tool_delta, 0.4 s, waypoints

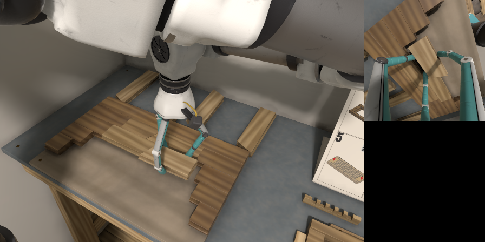R -7 503 457, -1 100 0, -100 -1 0, 64, tips 0 -32 198, 41 22 201, -29 21 199. Base. Camera 563, 2 65 76, 100 -3 0

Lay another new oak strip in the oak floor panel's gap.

R500499515501500500485t500505499i479489497m512501498 B500500500
